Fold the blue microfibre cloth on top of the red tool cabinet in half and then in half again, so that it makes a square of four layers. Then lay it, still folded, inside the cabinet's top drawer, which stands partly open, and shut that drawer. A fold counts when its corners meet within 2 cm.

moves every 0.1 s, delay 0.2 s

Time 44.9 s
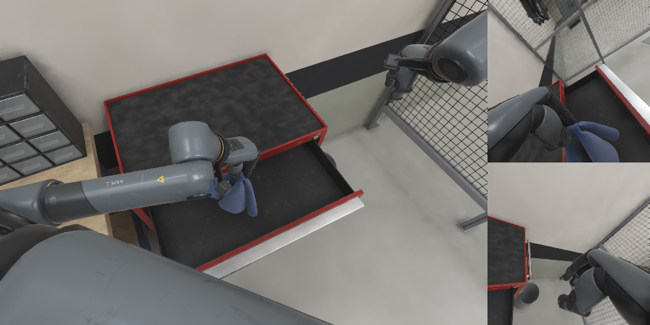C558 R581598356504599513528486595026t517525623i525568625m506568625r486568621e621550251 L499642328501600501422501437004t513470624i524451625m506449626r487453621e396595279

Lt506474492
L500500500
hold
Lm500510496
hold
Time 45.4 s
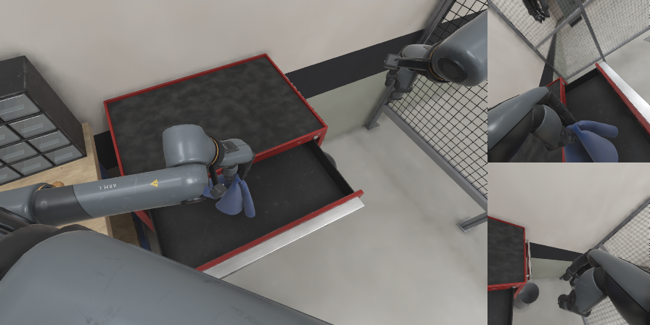C558 R581598356504599513528486595026t517525623i525568625m506568625r486568621e621550251 L496642327500600501423500436004t512470624i524451625m506449626r487453621e394594277

Lm500510495
hold
Lm500510495
hold
hold
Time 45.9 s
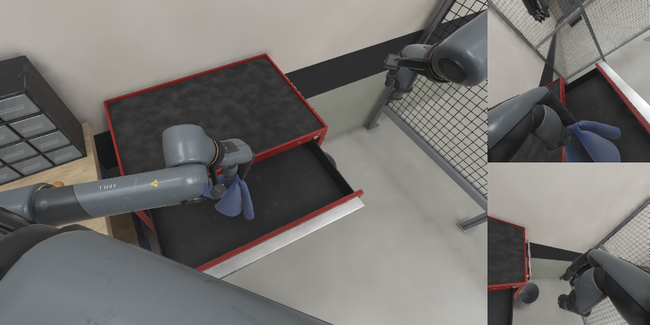C558 R581598356504599513528486595026t517525623i525568625m506568625r486568621e621550251 L496642327500600501423500436004t512470624i524451625m506449626r487453621e394594277

hold
hold
hold
hold
hold
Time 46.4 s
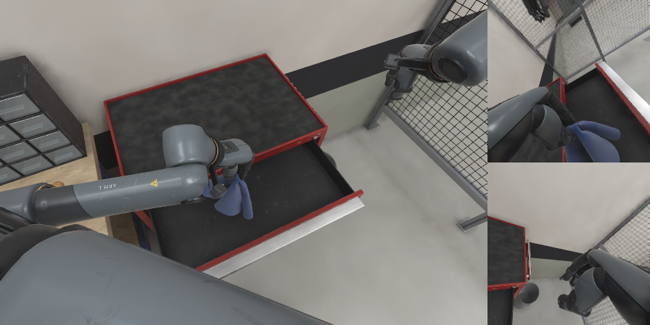C558 R581598356504599513528486595026t517525623i525568625m506568625r486568621e621550251 L496642327500600501423500436004t512470624i524451625m506449626r487453621e394594277

hold
hold
hold
hold
hold
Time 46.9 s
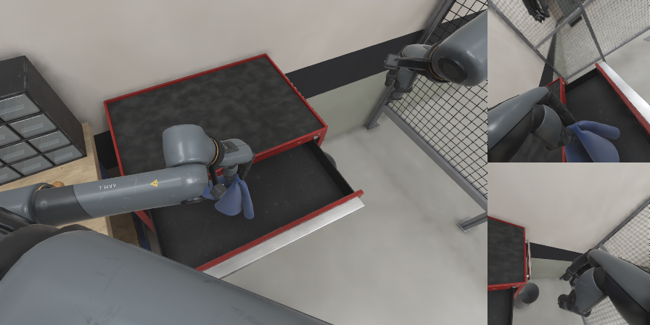C558 R581598356504599513528486595026t517525623i525568625m506568625r486568621e621550251 L496642327500600501423500436004t512470624i524451625m506449626r487453621e394594277

hold
hold
hold
hold
hold
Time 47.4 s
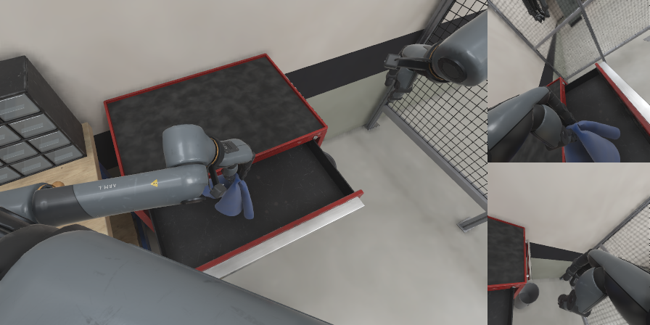C558 R581598356504599513528486595026t517525623i525568625m506568625r486568621e621550251 L496642327500600501423500436004t512470624i524451625m506449626r487453621e394594277

hold
hold
L495500497497501504500
L490500495494502509500
L489500494493502511500t506473491
L489500495493502512500
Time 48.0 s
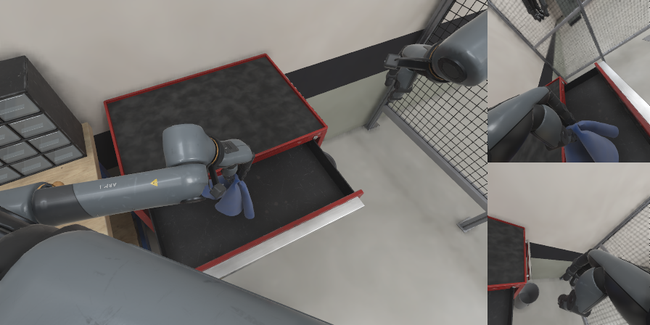C558 R581598356504599513528486595026t517525623i525568625m506568625r486568621e621550251 L495642327497600499423497437004t513470624i524451625m506449626r487453621e394593278

L489500495493502512500
L489500494494503512500
L489500494494503512500
L489500494493502511500
L489500494493502511500
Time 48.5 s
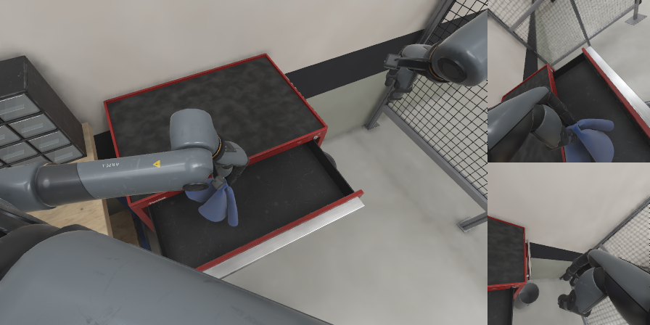C558 R581598356504599513528486595026t517525623i525568625m506568625r486568621e621550251 L488642323476596487423473442004t513471624i524451624m506450626r487453621e396590286

L489500494493502512500
L489501494493502512500
L489501494493503512500t506472491
L489501494493503512500
L490501494494502511500
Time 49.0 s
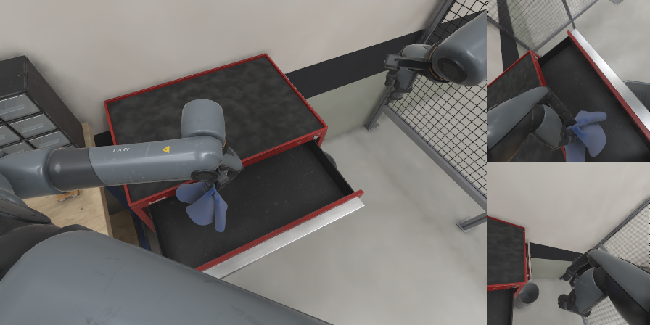C558 R581598356504599513528486595026t517525623i525568625m506568625r486568621e621550251 L482643319455586477429450450004t513471624i524452624m506450626r487453621e399589293

L494500497496501507500
L498500499
hold
hold
hold
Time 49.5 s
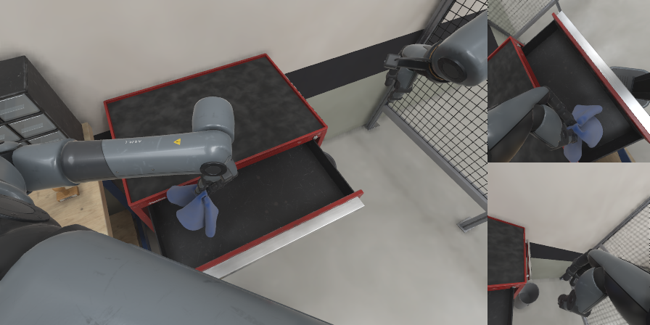C558 R581598356504599513528486595026t517525623i525568625m506568625r486568621e621550251 L477643317442577471436436457004t513472625i524452624m506450625r487453621e402589296

hold
hold
hold
L507505503
L514510506
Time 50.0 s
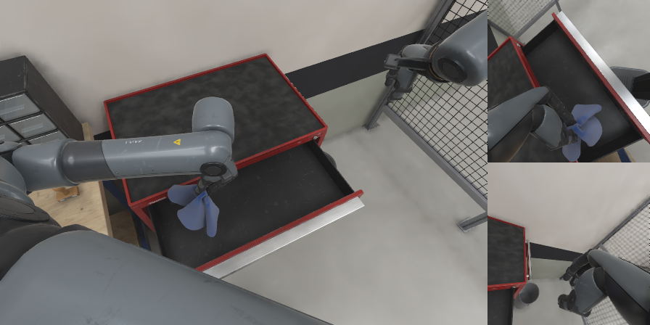C558 R581598356504599513528486595026t517525623i525568625m506568625r486568621e621550251 L477643317442577471436436457004t513472625i524452624m506450625r487453621e402589296

L517512508
L518512508501501500500
L518512508
L517513508
L517513508
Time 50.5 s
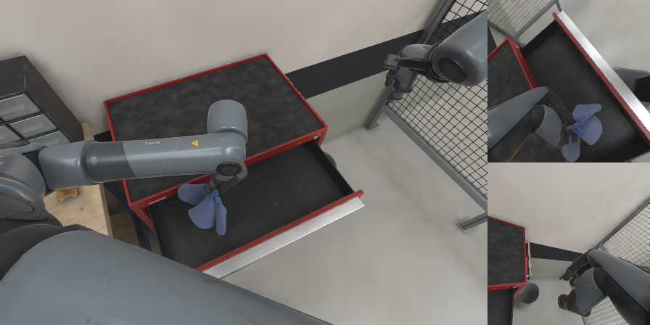C558 R581598356504599513528486595026t517525623i525568625m506568625r486568621e621550251 L484648320442577472436436458004t513472625i524452624m506451625r487453621e409593299

L517512508
L517513508
L517513508
L517513508
L518513508
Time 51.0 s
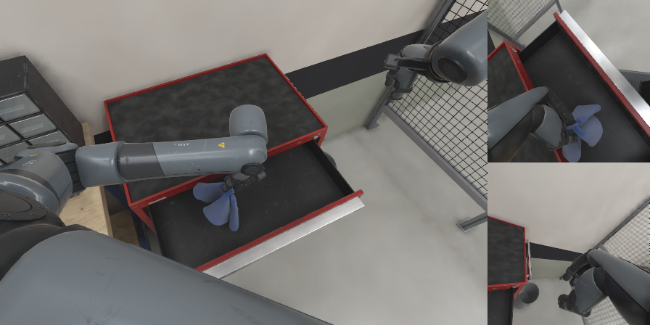C558 R581598356504599513528486595026t517525623i525568625m506568625r486568621e621550251 L493655325442577472436436457004t513472625i524452624m506451625r487453621e419598303

L517513508
L517514508
L516514508
L516515507
L516515507
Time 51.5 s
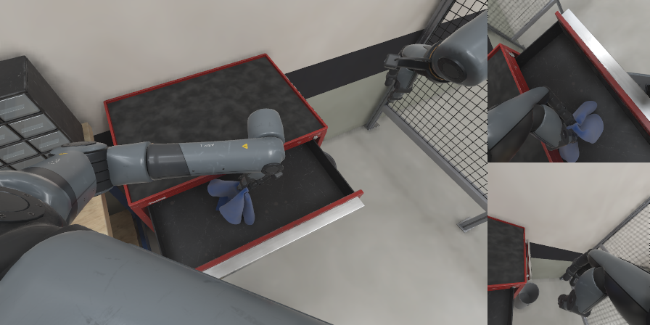C558 R581598356504599513528486595026t517525623i525568625m506568625r486568621e621550251 L503662330442577472436436458004t513472625i524452624m506451625r487453621e429601306

L515515507
L514514506
L512512505
L507507503
hold
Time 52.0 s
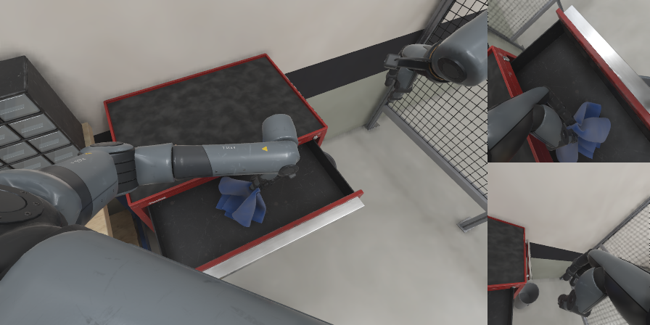C558 R581598356504599513528486595026t517525623i525568625m506568625r486568621e621550251 L511670334442577472436436458004t513472625i524452624m506451625r487453621e440603307

L500499500
hold
hold
L500500500
hold
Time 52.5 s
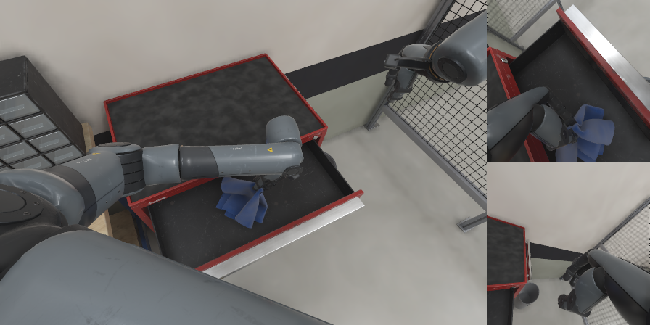C558 R581598356504599513528486595026t517525623i525568625m506568625r486568621e621550251 L513672334442577472436436457004t513472625i524452624m506451625r487453621e442603307

L504504502
L510509505
L513512506
L514513506
L514513507
L514513507501500501500
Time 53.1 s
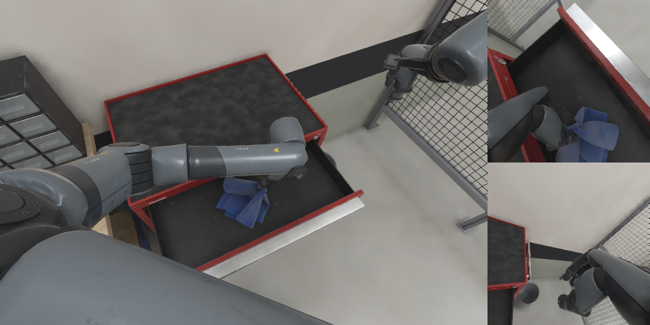C558 R581598356504599513528486595026t517525623i525568625m506568625r486568621e621550251 L517675336442577472436436458004t513472625i524452624m506451625r487453621e447604307

L514513507
L514512507
L514512507
L514512507
L515512506
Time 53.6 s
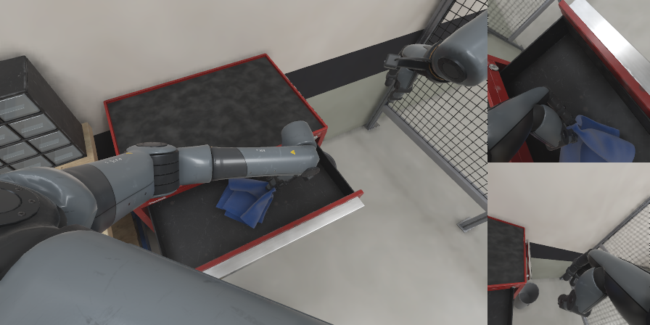C558 R581598356504599513528486595026t517525623i525568625m506568625r486568621e621550251 L524683340441576472437436457004t513472625i524452624m506451625r487453621e459603307

L515512507
L513510507
L511508505
L507505503
hold
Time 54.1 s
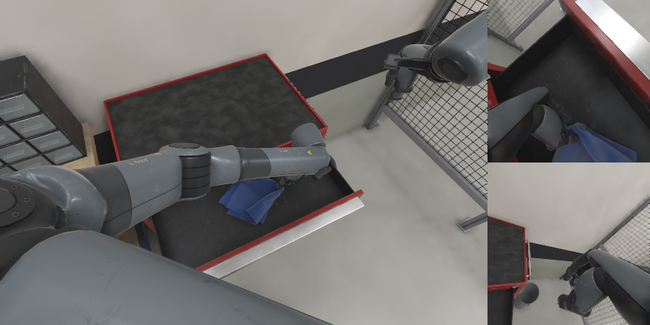C558 R581598356504599513528486595026t517525623i525568625m506568625r486568621e621550251 L532689344442576472437435457004t513472625i524452624m506451625r487453621e474601305

hold
hold
hold
hold
hold
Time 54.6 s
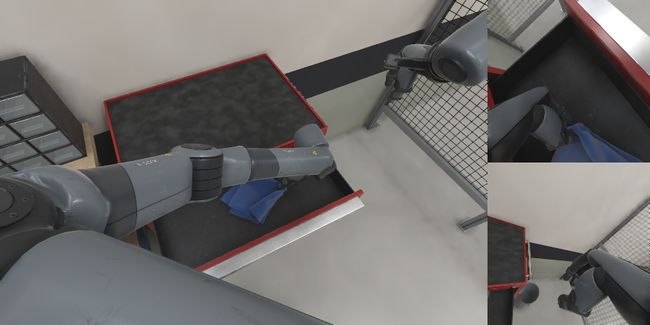C558 R581598356504599513528486595026t517525623i525568625m506568625r486568621e621550251 L534691345442576472436436457004t513472625i524452624m506451625r487453621e479600304

L508500499501503494500
L517499497503506488500
L520499496503507485500
L520500497503507484500
L521500497504507484500
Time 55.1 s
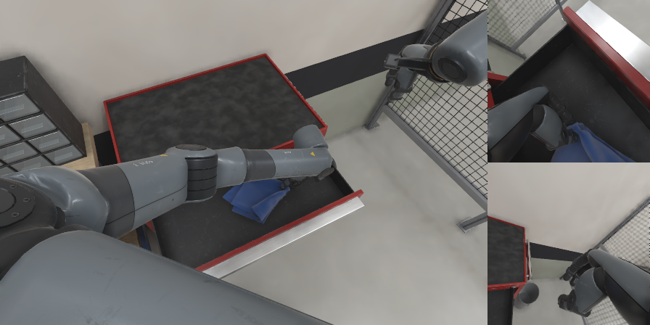C558 R581598356504599513528486595026t517525623i525568625m506568625r486568621e621550251 L537691344448582476429443459004t513471625i524452624m506450626r487453621e475601304

L522499497504508484500
L522499497503508484500
L521500497503507484500
L518501497503506485500
L515501498503505488500
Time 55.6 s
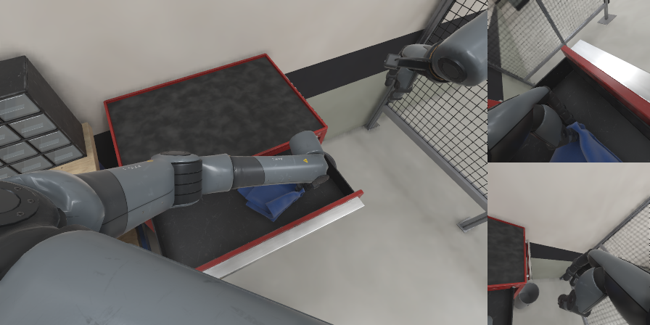C558 R581598356504599513528486595026t517525623i525568625m506568625r486568621e621550251 L550691344471595488411469467004t514470624i524451625m506450626r487453621e468605303

L509500499502503493500
hold
hold
hold
hold
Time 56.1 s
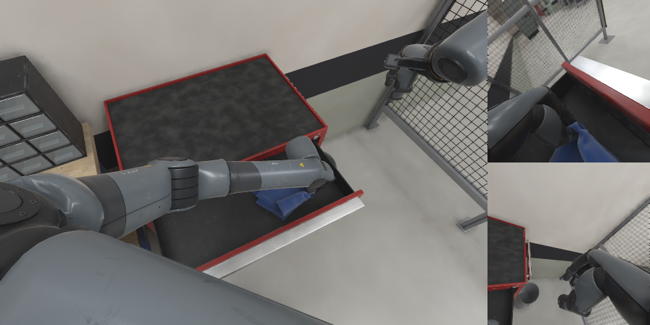C558 R581598356504599513528486595026t517525623i525568625m506568625r486568621e621550251 L557691343487599494405486473004t514470624i524450625m506449627r487453621e467607301

Lt504477493i499511496m500506496r500497500
Lt503491497i500496500m500493499r499489501
Lt502506499i502482500m500484499r498480501
Lt502511499i502478500m500482499r498480500
Lt502513500i502481498m500486498r499487499
Lt501508500i501490499m500491499r499492499
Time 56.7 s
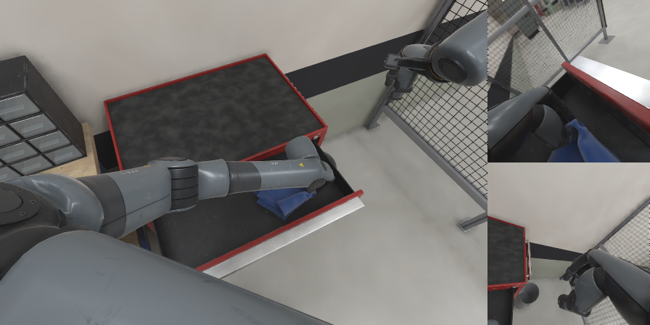C558 R581598356504599513528486595026t517525623i525568625m506568625r486568621e621550251 L557691343488599494405486473015t516470623i525440625m506439626r486438622e467607301

Lt500502500i500498499
Li500501500m500498500
hold
hold
hold
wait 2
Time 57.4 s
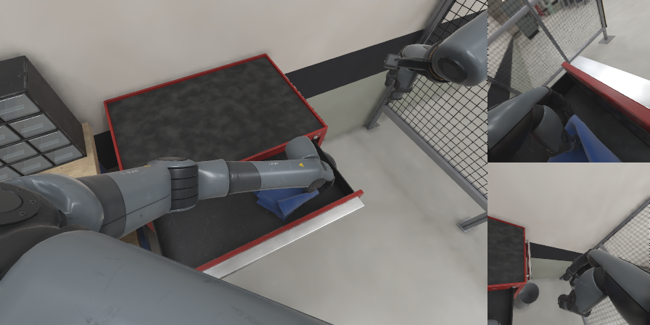C558 R581598356504599513528486595026t517525623i525568625m506568625r486568621e621550251 L557691343488599494405486473036t517480623i526427624m506427624r485427621e467607301

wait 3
L499494500e496497504
L498486500e490496507
L496476500
L493468500
L484469500502498500500
L472477499505494500500
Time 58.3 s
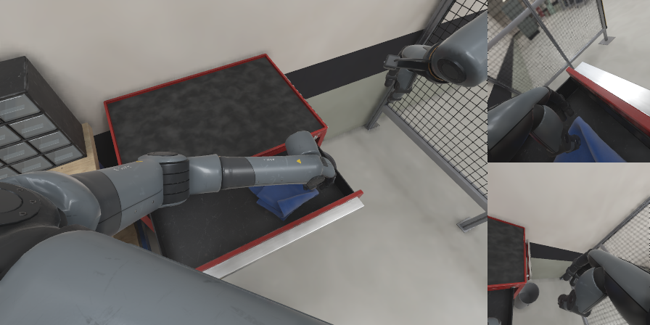C558 R581598356504599513528486595026t517525623i525568625m506568625r486568621e621550251 L556684343488599494405487473036t517480623i526427624m506427624r485427621e463606304

L464485499507491500500
L461489499507491500500
L460491499507491501500
L460494500508491501500
L461500500508491501500
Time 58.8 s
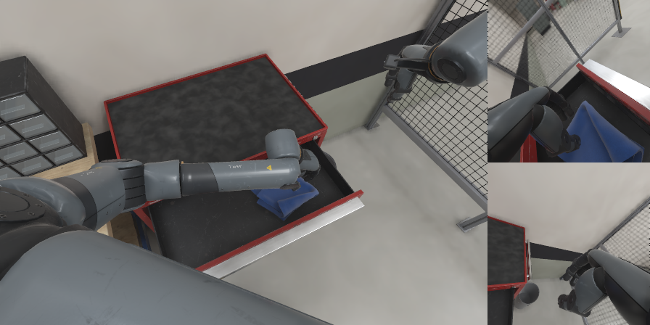C558 R581598356504599513528486595026t517525623i525568625m506568625r486568621e621550251 L539673343488599503409491460036t517480623i526427624m506427624r485427621e442608302

L462508500507491500500
L464512500507492500500
L467513500507493501500
L472511501506494501500
L477509500505495501500
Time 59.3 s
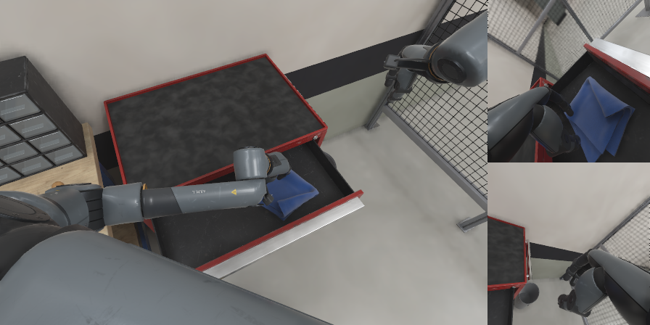C558 R581598356504599513528486595026t517525623i525568625m506568625r486568621e621550251 L519675343486598515417497445036t517480623i526427624m506427624r485427621e424611290

L485507500503496500500
Le496499498
L499501500
hold
Lt500501500i500499500m500499500r500498500
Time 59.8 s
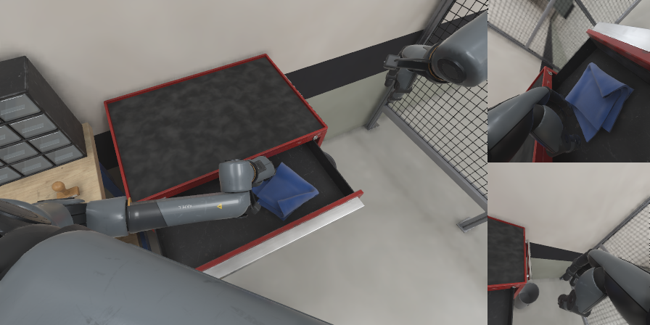C558 R581598356504599513528486595026t517525623i525568625m506568625r486568621e621550251 L510679344485597520421500439036t517480623i526427624m506427624r485427621e419612283

L498504501501501500500t500502500i500498500m500498500
L495511504502503498500r500498500
L494518506503504497500
L493522507503504497500
L494523506502504497500
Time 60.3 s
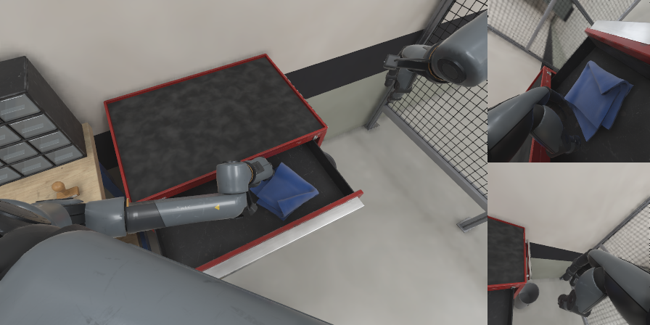C558 R581598356504599513528486595026t517525623i525568625m506568625r486568621e621550251 L509682345487597522419503441040t517481623i526425624m506425624r485425621e418612283

L496522504502503498500
L498519503
L499516502501501499500
L499512501
L499507500
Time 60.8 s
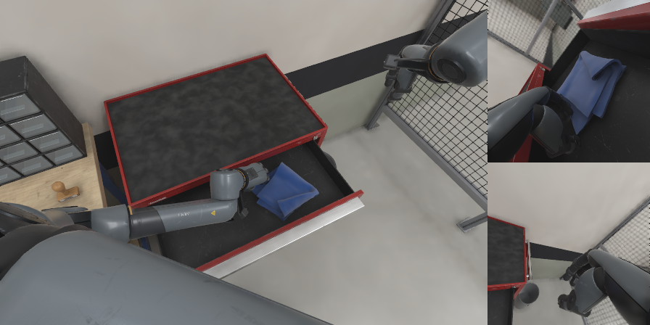C558 R581598356504599513528486595026t517525623i525568625m506568625r486568621e621550251 L507693348491596526417508445040t517481623i526425624m506425624r485425621e420614280

L499503500
Li500499501
hold
hold
L498503500499499500500
L498503497497498499500
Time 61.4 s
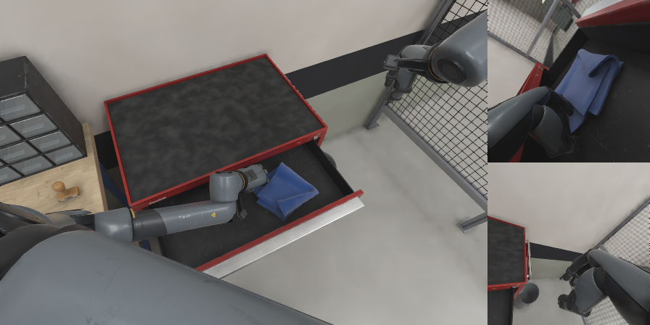C558 R581598356504599514528486595026t517525623i525568625m506568625r486568621e621550251 L507695348493596527416509446040t517481623i526426625m506425624r485425621e421615279

L497503494495498498500
L496503492494498497500
L496504491494498497500
L496504491494498497500
L496504490493498497500i500502500
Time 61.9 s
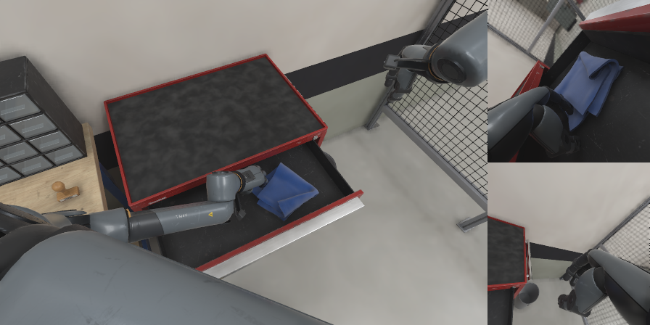C558 R581598356504599513528486595026t517525623i525568625m506568625r486568621e621550251 L507695346497598521418510443041t516481623i526423625m506425624r485425621e420615279

L497504491493497497500
L497504492494498498500t501501501
L497504494496499499500t502502501i500503500
hold
hold
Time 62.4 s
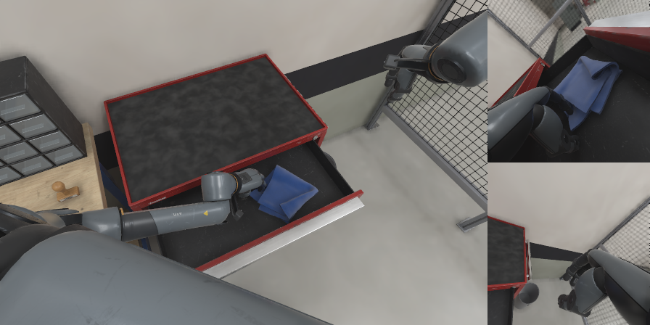C558 R581598356504599513528486595026t517525623i525568625m506568625r486568621e621550251 L506696342502599511421509439039t516480623i526424625m506425624r485425621e417613279

hold
Lt502503500
Lt502504500
Li500502499
hold
Li500502499
Lt501503501i500502500
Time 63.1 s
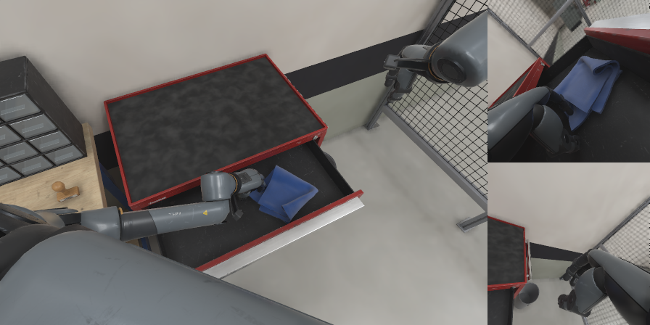C558 R581598356504599513528486595026t517525623i525568625m506568625r486568621e621550251 L506696342503599510421509439040t517481623i526425625m506425624r485425621e416613279

L499504498500499501500t500500501i500503500m500502500r500503500
L499504497499496501500t500496500i500504500m500505500r500505500
L499503497498493501500t500495500i500504500r500505500
L500503497498492501500t501495500m500505500r500505500
L500503498498492501500t500496500i500504500m500505500r500505500
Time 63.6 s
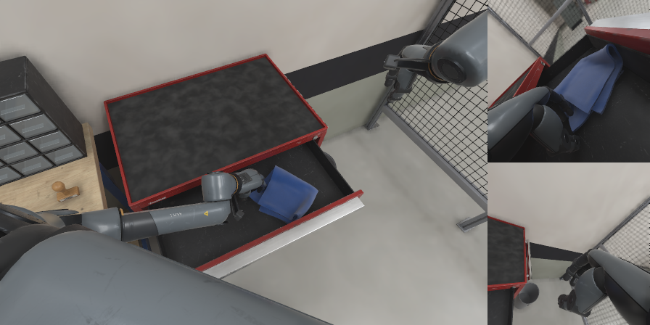C558 R581598356504599513528486595026t517525623i525568625m506568625r486568621e621550251 L506696341502599510423508437037t516480624i526427624m506427624r485427621e417613278

L499503498t500496500m500505500r500505500
L499504498499498501500t500496500i500504500m500505500r500505500
Lt500496500i500504500m500505500r500505500
Lt500496500i500504500m500505500r500505500
Lt500495500i500504500m500505500r500505500
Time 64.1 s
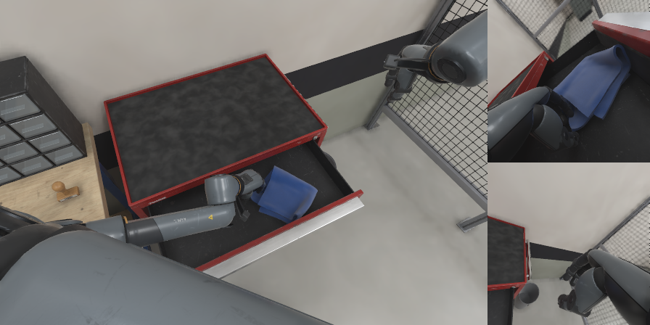C558 R581598356504599513528486595026t517525623i525568625m506568625r486568621e621550251 L506696341501600508429506430025t517474624i526430624m506434624r486435621e419616275

Lt500495500i500505500m500505500r500505500
Lt500495500m500505500r500505500
L497503499t500495500i500505500m500505500r500506500
L497504499t500495500i499505500m500505500r501506500
Lt500495500i499506500m500505500r501506500
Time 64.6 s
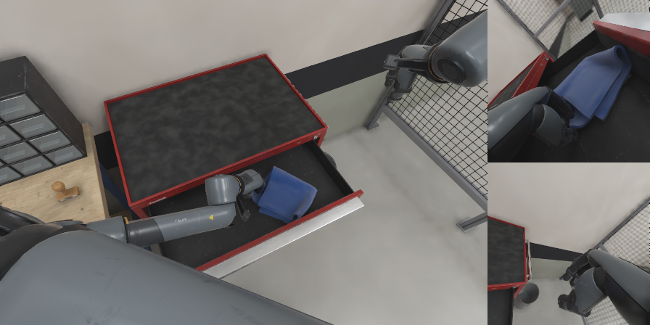C558 R581598356504599513528486595026t517525623i525568625m506568625r486568621e621550251 L506696341501600508429506429013t517467624i525433625m506442625r487443621e419616274

Lt500495500i500501500m500505500r501506500
Lt500495500m500505500
L497504498t500495500m500505500
Lt500494500
L498503499t501492498i500506499m500503499r500498500
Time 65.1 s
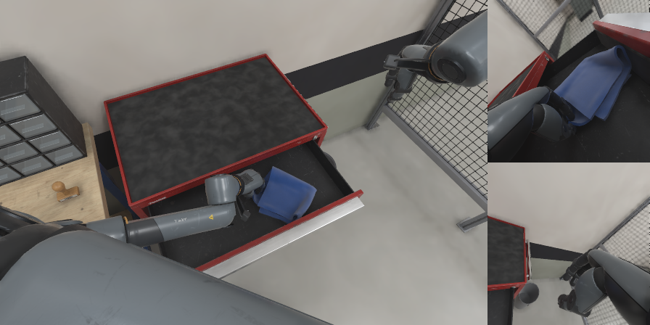C558 R581598356504599514528486595026t517525623i525568625m506568625r486568621e621550251 L506695341501600508429506429001t517460624i525436625m506449625r487451621e419616275

Lt502479491i499515496m500507496r500499500
Lt504467482i498522492m500512493
Lt505466481i498521492m500513493
hold
hold
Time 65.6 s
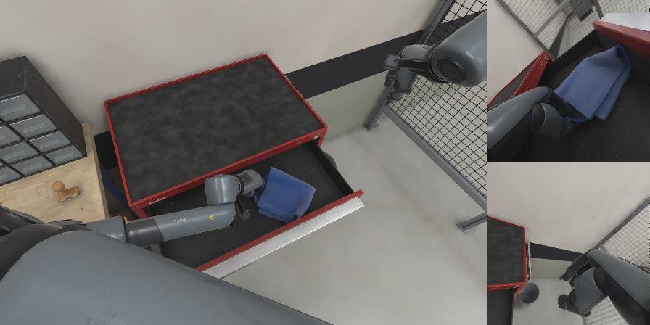C558 R581598356504599513528486595026t517525623i525568625m506568625r486568621e621550251 L506695341501600508429506429000t517453623i525439624m506451625r487451621e419616274

L500495500499500501500t505469482
L500490499497499501500
L501486499497498501500
L501483500497498501500
L501481500497499500500
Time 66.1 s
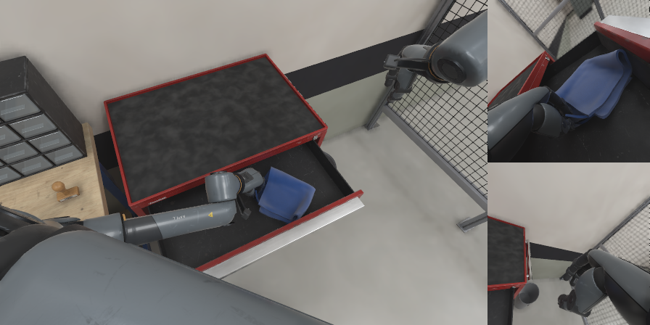C558 R581598356504599513528486595026t517525623i525568625m506568625r486568621e621550251 L506693340500600505430504428000t517453623i525439625m506453625r487451621e418615275

L502481500497499500500
L501482500497498501500
L501484500
L501491500499499500500
L500497500
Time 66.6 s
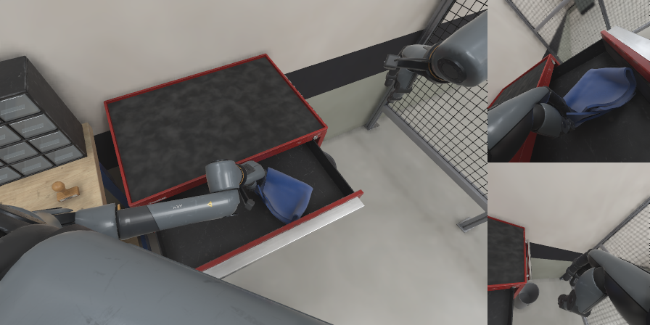C558 R581598356504599513528486595026t517525623i525568625m506568625r486568621e621550251 L507683340499600500432499426000t517453623i525439625m506453625r487451621e415612278

hold
hold
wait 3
R502503495500500502500t500494500i501506500m500506500r499506500 L503490500500501500500
R504507489499501503500t500493500i501507500m500507500r499507500 L506479500500502500500
R505510485499501504500 L509470500500502500500
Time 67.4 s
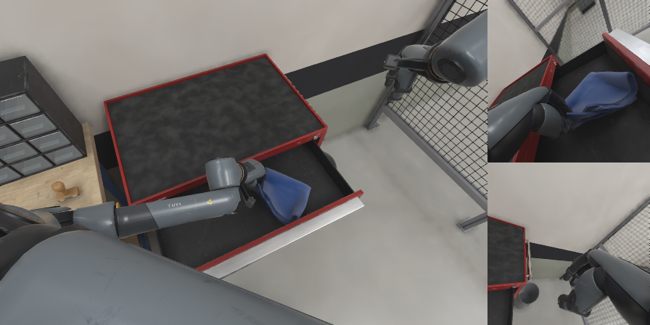C558 R581598356504599513528486595026t517525623i525568625m506568625r486568621e621550251 L507681340499600500433499426000t517453623i525439625m506453625r487451621e415612279

R506511484499500505500 L510467500500503500500
R506512483499500506500 L510466500499503500500e497490516
R506512483499500506500 L511465500499503500500r500501500
R506512483498500505500 L512465500500503500500
R506512483498500505500 L514466499500504499500
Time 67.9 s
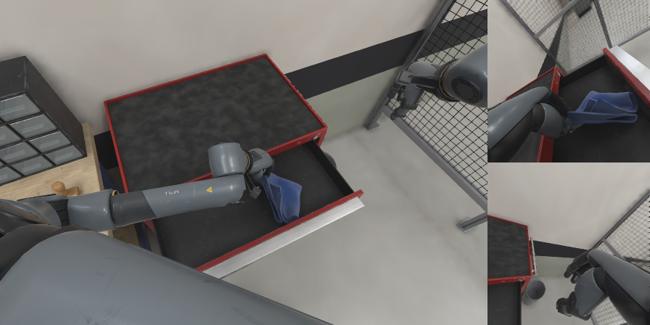C558 R583603349496599512529490595040t517519623i526575625m506575625r485575621e624551243 L511666340499600500430499429000t517453623i525439625m506453625r487451621e413608285

R506512483499500506500 L515467497500504500500
R506512483499501506500 L516468495500505500500
R507513482499501505500 L518468494500505500500
R506512482499500505500 L518468495500505500500
R506512483498500505500 L518468495499505500500
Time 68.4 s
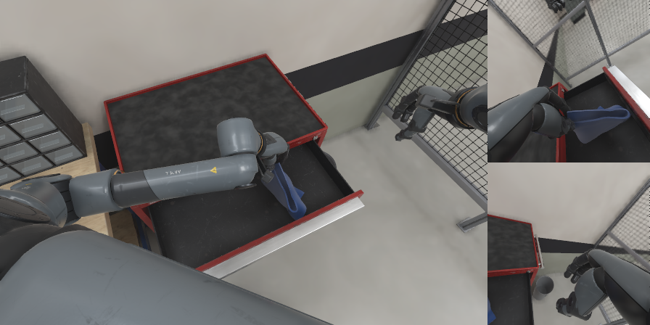C558 R586610339486599510531495595040t517519623i526575625m506575625r485575621e627551233 L519648338500600500424500435000t517453623i525439625m506453625r487452621e416605292

R506512484498500505500 L517468495499505500500
R506512484499500506500 L517469496500505500500
R506512483499500506500 L517468496500505500500
R506513482499501505500 L515467497500504500500
R506512483499501505500 L514466498500503500500
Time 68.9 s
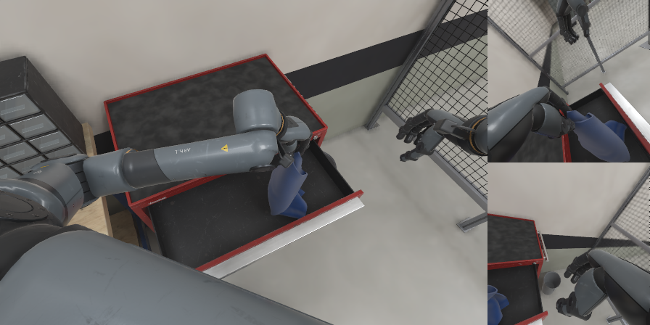C558 R589617330477597507531500595040t517519623i526575625m506575625r485575621e628549224 L529631336500600500419500442000t517453623i525439625m506453625r487452621e423603301

R506512483499500506500 L513465500500503500500e515487519
R506512483499500506500 L512465501500504500500
R506513483498500505500 L512466501500504500500
R506512484498500505500 L512467501499503500500
R506511485499501505500 L511468501499503500500
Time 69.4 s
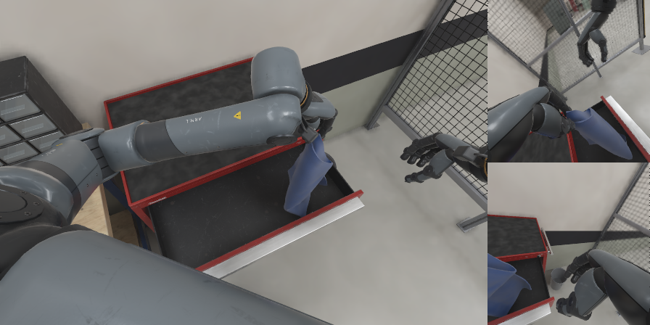C558 R592623321467594505531506595040t517519623i526575625m506575625r485575621e627547215 L536612335499600500415500448000t517452623i525439625m506453625r487452621e432597311

R506510486499501504500 L510471501500503500500
R504509487499500504500 L508476500
R502507491 L506481500500501499500
R501504495500500502500 L503489500500501499500
R500501498500500501500
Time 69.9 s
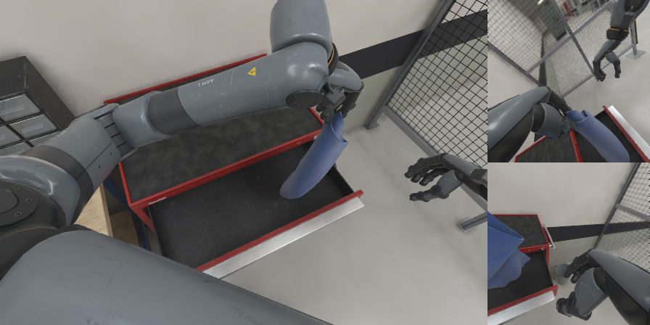C558 R595629312459591503531511595040t517519623i526575625m506575625r485575621e627546210 L542596335499600499412499452000t517452623i525439625m506453625r487452621e440590318

hold
hold
hold
hold
hold
